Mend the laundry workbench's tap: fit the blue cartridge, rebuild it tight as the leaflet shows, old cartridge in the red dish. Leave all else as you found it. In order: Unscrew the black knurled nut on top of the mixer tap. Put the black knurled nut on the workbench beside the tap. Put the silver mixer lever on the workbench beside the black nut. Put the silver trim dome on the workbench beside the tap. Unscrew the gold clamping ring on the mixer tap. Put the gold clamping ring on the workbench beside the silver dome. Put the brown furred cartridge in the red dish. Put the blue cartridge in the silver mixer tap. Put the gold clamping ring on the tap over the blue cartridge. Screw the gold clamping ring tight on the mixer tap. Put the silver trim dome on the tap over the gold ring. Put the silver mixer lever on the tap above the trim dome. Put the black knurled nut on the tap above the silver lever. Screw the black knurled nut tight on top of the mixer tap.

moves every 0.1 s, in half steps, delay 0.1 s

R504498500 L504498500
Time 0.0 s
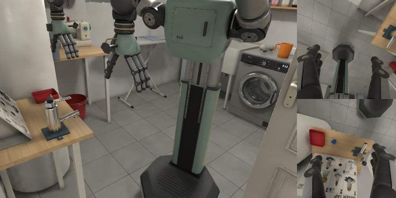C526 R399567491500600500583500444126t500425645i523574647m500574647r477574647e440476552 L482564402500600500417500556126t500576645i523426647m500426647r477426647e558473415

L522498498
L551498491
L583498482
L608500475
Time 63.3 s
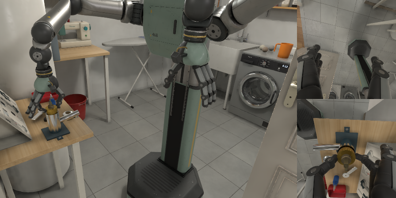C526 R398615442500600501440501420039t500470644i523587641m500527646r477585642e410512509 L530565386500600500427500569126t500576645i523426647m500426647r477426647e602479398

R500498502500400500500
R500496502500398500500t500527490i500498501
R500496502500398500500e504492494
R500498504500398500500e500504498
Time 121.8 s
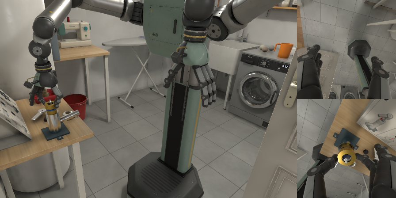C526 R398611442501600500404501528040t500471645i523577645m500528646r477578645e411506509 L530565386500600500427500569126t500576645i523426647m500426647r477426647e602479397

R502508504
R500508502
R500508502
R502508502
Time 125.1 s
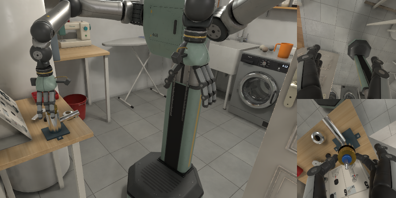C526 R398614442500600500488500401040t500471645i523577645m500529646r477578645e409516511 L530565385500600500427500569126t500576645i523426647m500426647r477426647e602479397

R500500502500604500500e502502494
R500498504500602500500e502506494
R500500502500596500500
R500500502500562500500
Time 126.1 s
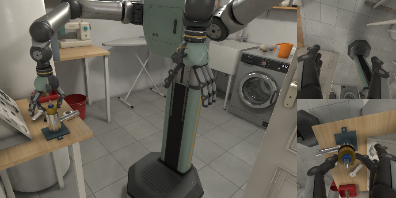C526 R399614442500600500416500446040t500471645i523577645m500528646r477578645e408519512 L530565385500600500427500569126t500576645i523426647m500426647r477426647e602479397

R500500504500490500500t500499500m500501500
R500500504500478500500
R500500502500464500500t500499500e505488492
R500498500500436500500m500501500
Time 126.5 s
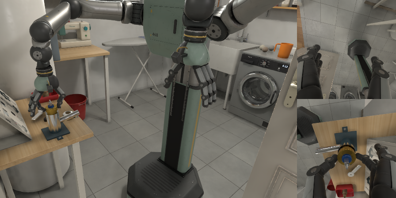C526 R398615443500600500423500436044t500469645i523577645m500531647r477578645e409517511 L530565386500600500427500569126t500576645i523426647m500426647r477426647e602479397

R500496502500408500500t500497500m500502500
R502496502500398500500t500494500i500508496m500506500r500508496
R502496502500394500500t500494500i500516491m500504500r500514492e509474489
R502498502500394500500t500496500i500517491m500503500r500514492
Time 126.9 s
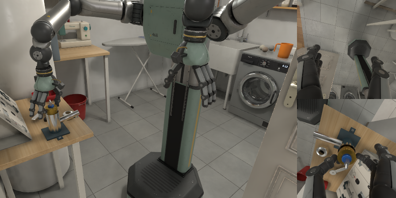C526 R398614442500600500482500402051t500465645i523581643m500534647r477582643e410512510 L530565386500600500427500569126t500576645i523426647m500426647r477426647e602479397

R500498502500396500500i500516489r500513491
R500500502500396500500i500511492r500512491
R500498502500396500500i500507494r500509493e504494494
R502498504500396500500r500506495e500504498
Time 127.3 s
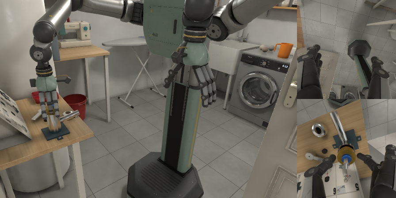C526 R398614442499600500566501425055t500463645i523602630m500535647r477600632e411509509 L530565386500600500427500569126t500576645i523426647m500426647r477426647e602479397

R502498504500396500500i500501499e500506498
R502498502500394500500
R502498502500394500500e502504494
R500498502500396500500i500503497
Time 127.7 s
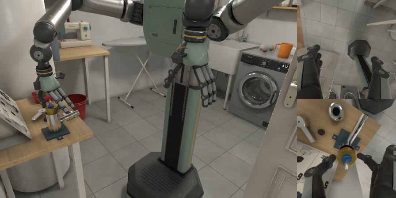C526 R398614442499600500599501485055t500463645i523600631m500535647r477602629e411509509 L530565386500600500427500569126t500576645i523426647m500426647r477426647e602479397

R500500504500396500500e500504498
R500498504500394500500e500506498
R500500504500396500500i500504497
R500498502500396500500e502500496
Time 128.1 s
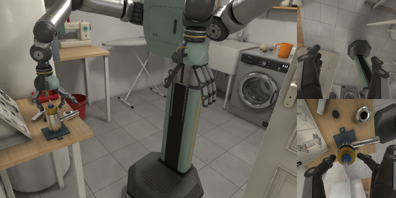C526 R398615442500600500573500569055t500463645i523601631m500535647r477602629e411508509 L530565386500600500427500569126t500576645i523426647m500426647r477426647e602479397

R502496502500396500500i500502498e500504498
R502500504500396500500e500506498
R500500502500396500500e500506498
R500500502500394500500e500506498
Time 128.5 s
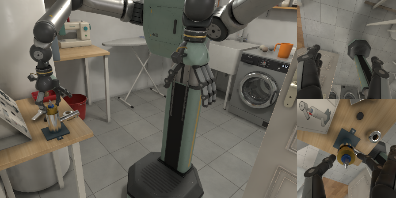C526 R398614442500600500512500599055t500463645i523603629m500535647r477602629e411509509 L530565386500600500427500569126t500576645i523426647m500426647r477426647e602479397

R500498502498394500500e500504498
R500498504500396500500e500504498
R500498502500396500500
R502498502500394500500
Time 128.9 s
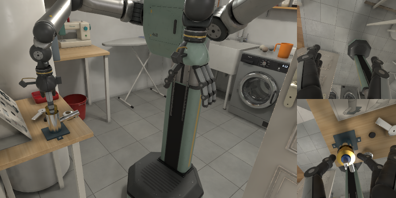C526 R398614443500600500436500577055t500463645i523603629m500535647r477602629e411508509 L530565386500600500427500569126t500576645i523426647m500426647r477426647e602479397

R502498502500404500500
R502498502500442500500
R500498502498480500500
hold
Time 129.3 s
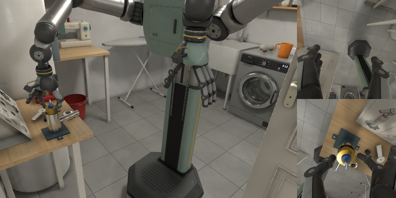C526 R398614442500600500405500531055t500463645i523603629m500535647r477602629e412505507 L530565385500600500427500569126t500576645i523426647m500426647r477426647e602479397

hold
Rt500502500m500498500
Rt500505500m500495500
hold
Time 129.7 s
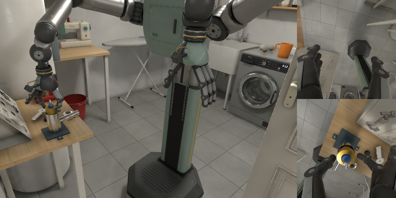C526 R398614442501600500405501531050t500465645i523603629m500533647r477602629e412505508 L530565386500600500427500569126t500576645i523426647m500426647r477426647e602479397

R500498504t500505500m500495500
Rt500505500m500495500
Rt500502500m500495500
Rt500508498i500498502m500489497r500498501
Rt500518495i500494505m500475491r500494505
